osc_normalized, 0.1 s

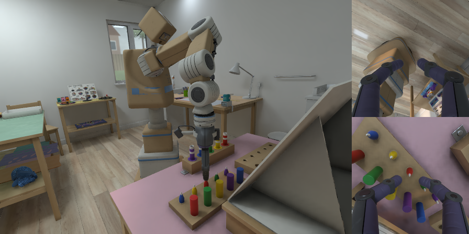R 213 -637 71, 0 0 -100, 16 99 0, 28, tips 0 -22 146, 0 22 146. L 398 274 197, 0 0 -100, 91 -42 0, 23, tips 0 20 146, 0 -20 147. Base. Camera 139 -1101 364, -1 97 -25, 100 -1 -6

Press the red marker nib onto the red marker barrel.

[0.000, 0.000, 0.000, 0.000, 0.000, 0.000, 0.55, 0.000, 0.000, 0.000, 0.000, 0.000, 0.000, 0.000, 0.000, 0.000, 0.000, 0.000, 0.000, 0.63, 0.000, 0.000, 0.000, 0.000, 0.000, 0.000, 0.000, 0.000, 0.000]
